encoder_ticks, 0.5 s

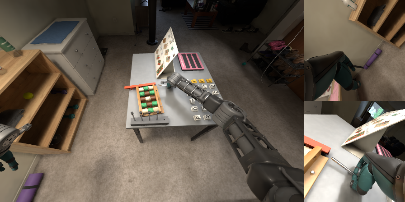R joints 57 35 -62 57 35 -55 52, 724 -360 15, 0 0 -100, 92 -40 0, 0, tips 18 36 105, 19 54 107, 7 45 65, -10 42 58. L joints 105 74 -116 103 58 -111 89, 427 545 185, -47 16 -87, -28 -96 -2, 21, tips 15 -21 124, 15 -72 125, 7 -44 74, -10 -41 66. Torso joints 373. Base. Head -20 57. Camera 225 -24 693, 51 -19 -84, -35 -94 0
2697,2444,1338,2696,2448,1420,2639,0,18,36,105,19,54,107,7,45,65,-10,42,58,3242,2884,728,3215,2703,789,3061,21,15,-21,124,15,-72,125,7,-44,74,-10,-41,66,373,0,0,2048,1816,2701

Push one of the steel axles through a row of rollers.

2696,2451,1345,2700,2499,1453,2549,0,18,39,104,20,52,106,7,44,65,-10,41,59,3241,2884,728,3215,2703,789,3061,21,14,-21,124,15,-72,125,7,-44,74,-10,-40,66,373,0,0,2048,1817,2700
